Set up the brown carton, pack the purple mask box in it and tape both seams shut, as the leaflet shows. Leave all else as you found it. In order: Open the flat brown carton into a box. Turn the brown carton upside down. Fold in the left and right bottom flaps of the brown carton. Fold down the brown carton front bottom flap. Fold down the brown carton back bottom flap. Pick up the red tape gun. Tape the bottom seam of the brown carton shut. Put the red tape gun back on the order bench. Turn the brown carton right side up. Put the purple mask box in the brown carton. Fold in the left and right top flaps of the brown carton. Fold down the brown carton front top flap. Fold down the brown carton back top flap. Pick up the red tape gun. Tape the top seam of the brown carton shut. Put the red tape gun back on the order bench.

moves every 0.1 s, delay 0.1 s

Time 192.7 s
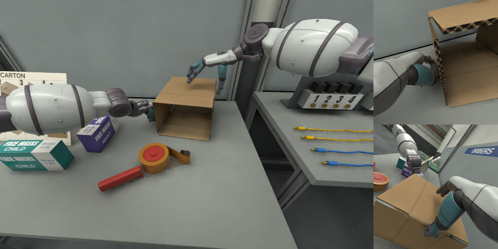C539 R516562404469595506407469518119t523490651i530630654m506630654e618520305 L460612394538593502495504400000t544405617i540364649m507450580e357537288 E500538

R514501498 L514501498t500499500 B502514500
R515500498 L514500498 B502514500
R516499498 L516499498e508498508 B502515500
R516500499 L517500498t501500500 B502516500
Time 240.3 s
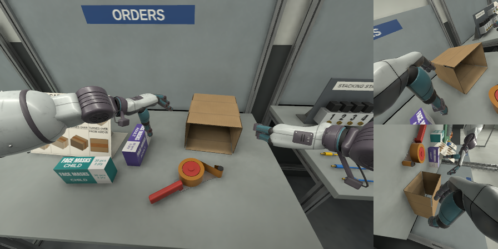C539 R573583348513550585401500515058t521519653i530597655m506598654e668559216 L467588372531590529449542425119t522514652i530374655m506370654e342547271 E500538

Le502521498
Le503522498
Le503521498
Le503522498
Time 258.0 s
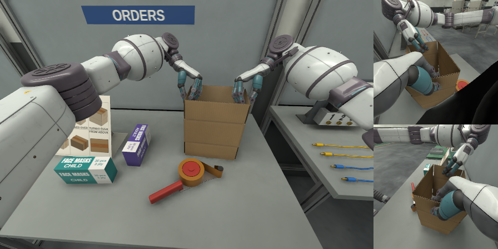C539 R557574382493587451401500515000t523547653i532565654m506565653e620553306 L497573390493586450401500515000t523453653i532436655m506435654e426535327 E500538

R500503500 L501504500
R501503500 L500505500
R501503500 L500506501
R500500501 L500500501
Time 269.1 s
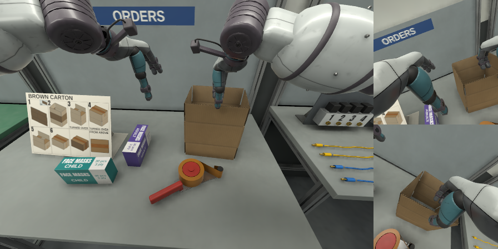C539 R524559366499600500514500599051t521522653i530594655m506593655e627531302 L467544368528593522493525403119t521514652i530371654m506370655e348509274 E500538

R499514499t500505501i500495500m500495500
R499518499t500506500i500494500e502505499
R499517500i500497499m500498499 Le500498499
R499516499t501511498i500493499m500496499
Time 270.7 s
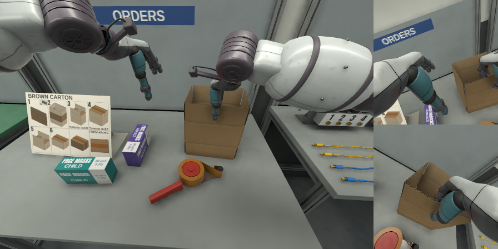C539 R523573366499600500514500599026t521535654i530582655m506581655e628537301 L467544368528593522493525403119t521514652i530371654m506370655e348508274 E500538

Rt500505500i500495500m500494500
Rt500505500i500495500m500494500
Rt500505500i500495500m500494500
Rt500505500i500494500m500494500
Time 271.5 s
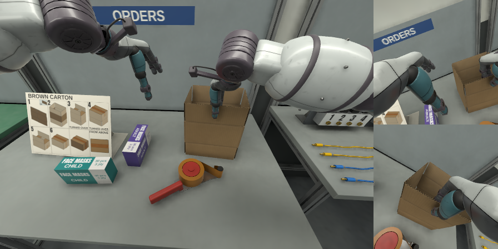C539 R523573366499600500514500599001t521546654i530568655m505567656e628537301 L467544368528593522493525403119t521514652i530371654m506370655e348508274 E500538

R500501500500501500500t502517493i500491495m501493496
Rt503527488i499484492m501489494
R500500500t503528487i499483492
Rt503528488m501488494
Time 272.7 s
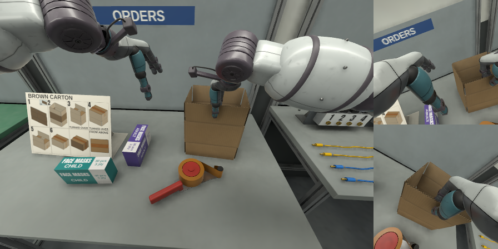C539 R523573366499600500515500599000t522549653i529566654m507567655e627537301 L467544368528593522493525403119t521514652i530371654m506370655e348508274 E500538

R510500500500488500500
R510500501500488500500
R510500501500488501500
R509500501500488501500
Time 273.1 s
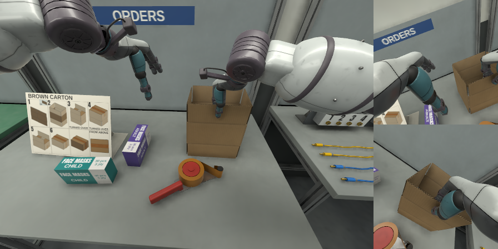C539 R526573366500600500499500600000t522549653i529567654m507566654e633538296 L467544368529593522493525403119t521514652i530371654m506370655e348508274 E500538

R509500502500488500500
R509500503500488500500
R510500503500488500500e512499487
R509500503500488501500
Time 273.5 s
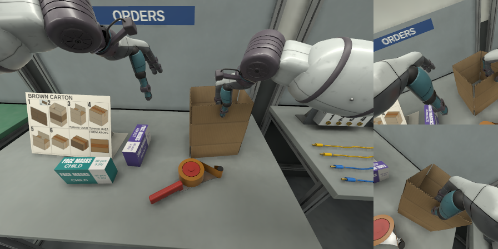C539 R530573367500600500482500598000t522549653i529567654m507566654e638539291 L467544368529593522493525403119t521514652i530371654m506370655e348508274 E500538

R509499503500488501500
R509500503499488500500
R509500504499488500500
R508500505500488500500
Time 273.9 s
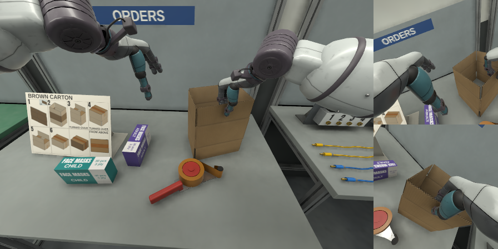C539 R534573368500600500464500593000t522549653i529567654m507566654e642539286 L467543368529593522493525403119t521514652i530371654m506370655e348508274 E500538

R508500506500488500500
R508500506500488501500
R508499506500488501500
R508499506500488500500
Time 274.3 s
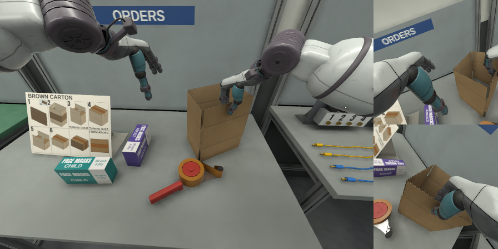C539 R537573371500600500448500586000t522549653i529567654m507566654e644541284 L467543368529593522493525403119t521514652i530371654m506370655e348508274 E500538

R508500506500488500500
R508500506500488500500e501499499
R508499507500488500500
R507499507500488500500
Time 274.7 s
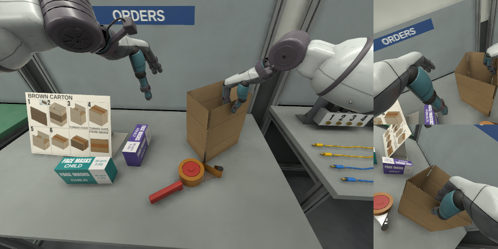C539 R540573373500600500436500577000t522549653i529567654m507566654e645541283 L467543368528593522493525403119t521514652i530371654m506370655e348508274 E500538

R506500508499488500500
R506500508499488500500
R505500508500488500500
R505500508500488500500
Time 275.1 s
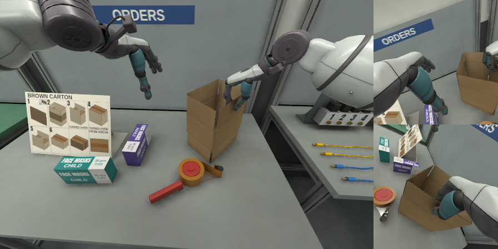C539 R544572376500600499422500562000t522549653i529567654m507566654e644542284 L467543367528593522493525403119t521514652i530371654m506370655e348508274 E500538

R505500508500488500500
R505500509500488500500
R505500510500488500500
R504500510500488500500e491499510
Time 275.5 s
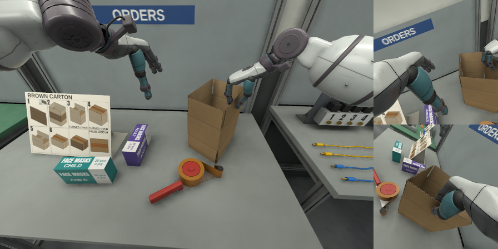C539 R546572380500600500412500547000t522549653i529567654m507566654e641544287 L467543367528593522493525403119t521514652i530371654m506370655e348508274 E500538

R503501509500488499500
R503500509500488499500
R503501509499488500500
R503500510500488500500
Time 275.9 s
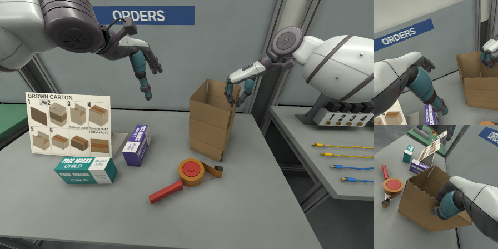C539 R547573384500600500405500531000t522549653i529567654m507566654e637545292 L467544368528593522493525403119t521514652i530371654m506370655e348508274 E500538

R502500511500488500500
R501500509500489499500m499490495
R501500506500493499500
hold
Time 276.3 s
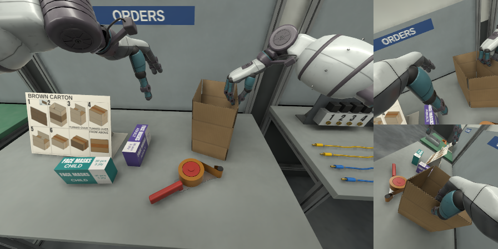C539 R548573388499600500401499516000t522549653i529567654m507566654e632546297 L467543368528593522493525403119t521514652i530371654m506370655e348508274 E500538

hold
Rm502491496
hold
hold
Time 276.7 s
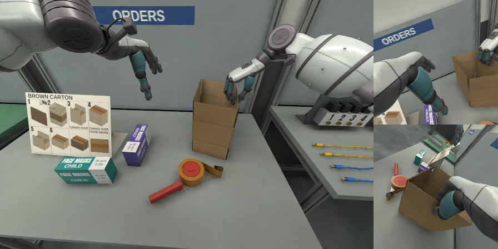C539 R548573389500600500401500512000t522549653i529567654m505565654e631546298 L467543368528593522493525403119t521514652i530371654m506370655e348508274 E500538

hold
hold
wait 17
R500500502500501500500
R501500504
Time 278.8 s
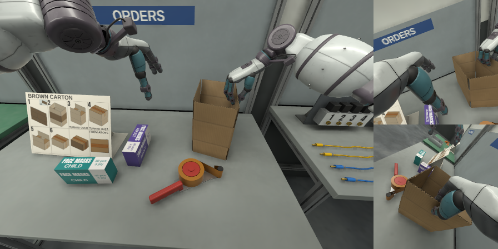C539 R548573389500600500401500512000t522549653i529567654m506566655e631546298 L467543368528593522493525403119t521514652i530371654m506370655e348508274 E500538

R501500505500502500500
R501500506500503500500
R501500506
R501500505500502500500
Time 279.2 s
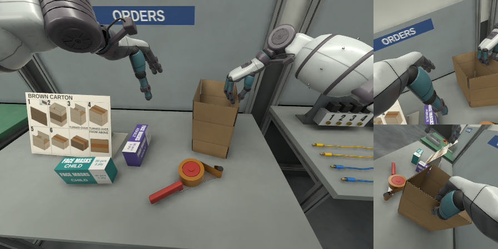C539 R549573391500600500401500515000t522549653i529567654m506566655e630546298 L467543368528593522493525403119t521514652i530371654m506370655e348508274 E500538

R501500505500503500500
R501500505
R501500505500502500500
R501500504500503500500
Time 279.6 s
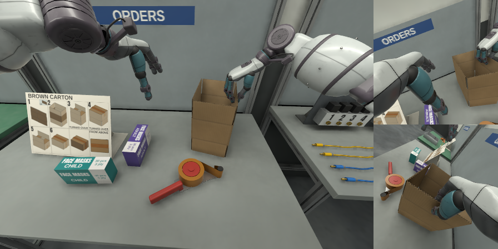C539 R549573393500600500402500518000t522549653i529567654m506566655e630546299 L467543368528593522493525403119t521514652i530371654m506370655e348508274 E500538

R501500503e501496500
R501500501
hold
hold
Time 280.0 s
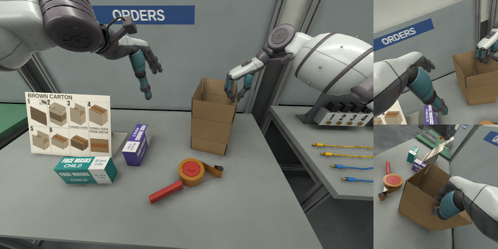C539 R549573394500600499402500520000t522549653i529567654m506566655e630544299 L467543367528593522493525403119t521514652i530371654m506370655e348508274 E500538

hold
hold
hold
hold
hold
Rt502527489m501490495
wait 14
L515504506498502502500
L531508512496503504500e526488529
L540510515495504505500
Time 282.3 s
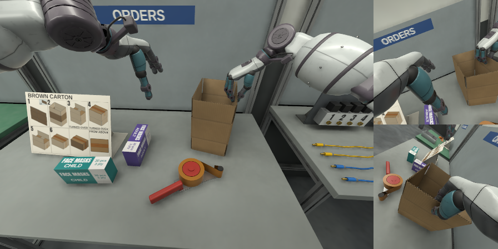C539 R550573394500600500402500520000t522549653i529567654m507566655e630544299 L469543368528594521492524403119t521514652i530371654m506370655e350507276 E500538

L540509515495504505500e534486533
Rt502527488i500484493m500489494 L538508514495504504500
L536508514496504504500
L536510514496504505500e538492529
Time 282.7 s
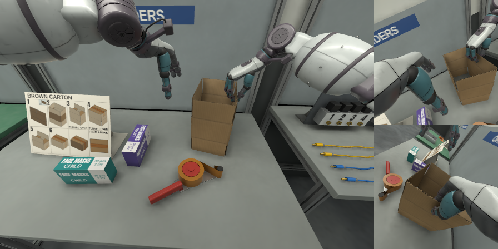C539 R549573394500600500402500520000t522549653i529567654m507566655e630544298 L483547373523597513485516402119t521514652i530371654m506370655e364502290 E500538

L538509515496504505500
L539509515496504504500
L538509515496504504500e541495524
L537509514496504505500
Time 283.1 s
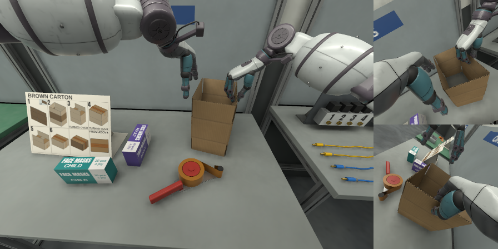C539 R549573394500600500402500520000t522549653i531567654m506566655e630544299 L501552380516599503478507403119t521514652i530371654m506370655e381499303 E500538

L535509513496503504500
L526519509498502502500e528505516
L515528504
L509533500
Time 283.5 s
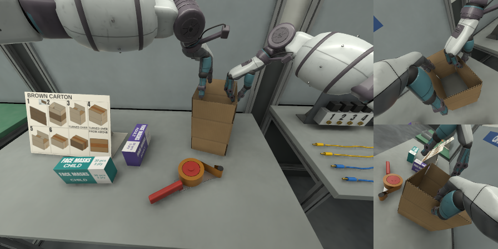C539 R549573394500600500402500520000t522549653i531567654m506566655e630544299 L514557385510599497473500404119t521514652i530371654m506370655e396499311 E500538

L507532499e506513507
L505520500500500500500
hold
hold
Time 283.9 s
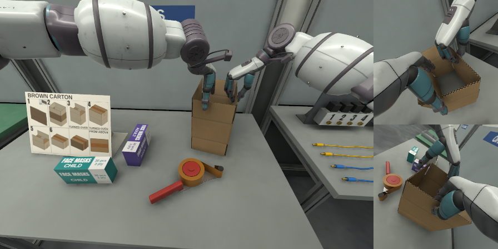C539 R549573394500600500402500520000t522549653i531567654m506566655e630544299 L518569385510599497473500404119t521514652i530371654m506370655e400503314 E500538

hold
hold
hold
hold
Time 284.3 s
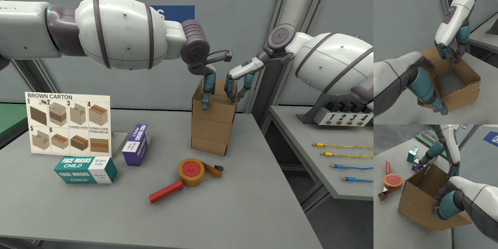C539 R549573394500600500402500520000t522549653i531567654m506566655e630544299 L518569385510599497473500404119t521514652i530371654m506370655e400503314 E500538

L501501502
L501500504
L501500505
L501500505
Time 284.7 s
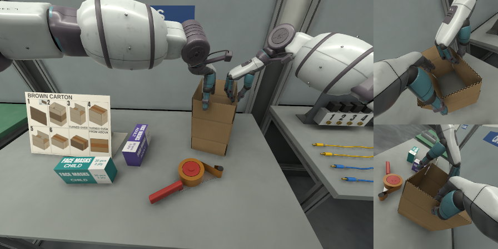C539 R549573394500600500402500520000t522549653i531567654m506566655e630544299 L518569387510599497473500404119t521514652i530371654m506370655e400504315 E500538

L502501505
L502500506
L502501506
L501501506
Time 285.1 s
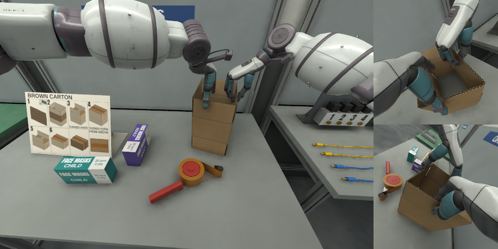C539 R549573394500600500402500520000t522549653i531567654m506566655e630544299 L519569388510599497472500404119t521514652i530371654m506370655e401504316 E500538

L501501506
L501501506
L502501506t500499500
L502501506
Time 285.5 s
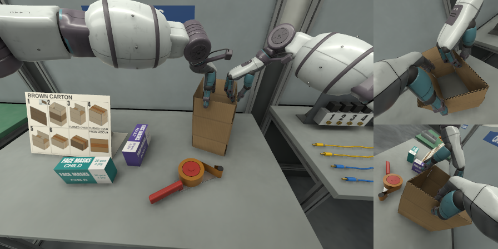C539 R549573394500600500402500520000t522549653i531567654m506566655e630544299 L520569391510599497473500404119t522515651i530371654m506370655e403505316 E500538

L502502505
L502502505t500498501
L502502506
L502503506t500497500
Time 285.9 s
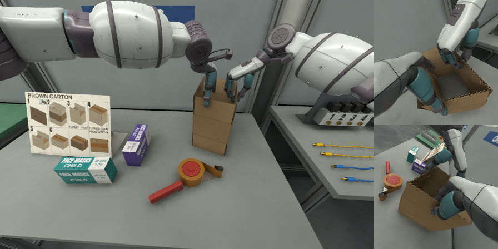C539 R549573394500600500402500520000t522549653i531567654m506566655e630544299 L520570393510599497473499404119t522515651i530371654m506370655e404506317 E500538

L501504506t500496500
L501504506t500495501e503499501
L501504506t500495501
L502503505t500495501
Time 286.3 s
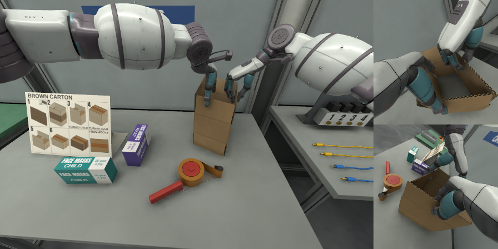C539 R549573394500600500402500520000t522549653i531567654m506565654e630544299 L521571396510599497473499404119t522513651i530371654m506370655e406507318 E500538

L502504505
Rt503528488 L502503505
L501504505
L501504505
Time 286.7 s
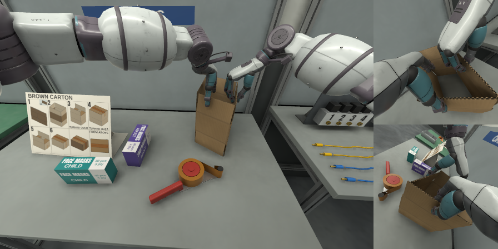C539 R549573394500600500402500520000t522549653i531567654m506565654e630544299 L522572398510599497472500404119t522510652i530371654m506370655e407508319 E500538

L501504505
L502504505
L501504505
L501504504
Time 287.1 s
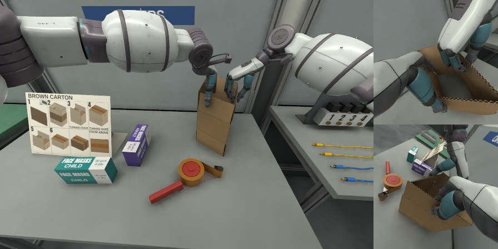C539 R549573394500600500402500520000t522549653i531567654m506565654e630544299 L522574400510599497472500404119t522510652i530371654m506370655e409509320 E500538

L501505504
L501506504
L501506504
L501505503
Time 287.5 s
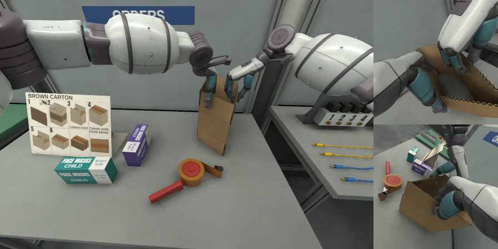C539 R549573394500600500402500520000t523549653i531567654m506565654e630544299 L523576401510599497473500404119t522510652i530371654m506370655e409511320 E500538

L501505503
L501506503
L501506503
L501505503
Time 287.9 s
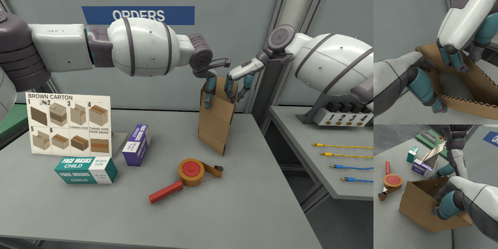C539 R549573394500600500402500520000t523548653i531567654m506565654e630544299 L523578403510599497472500404119t522510652i530371654m506370655e410512321 E500538

L501505502
L501506502e503500501
L501507502
L500500500
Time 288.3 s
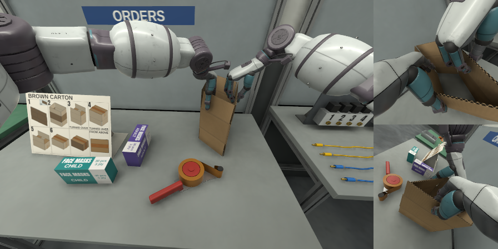C539 R550573394500600500402500520000t523548653i531567654m506565654e630544299 L523580404510599497472500404119t522510651i530371654m506370655e411513321 E500538

hold
R500500501
Lm500499500
hold
Lt501499501
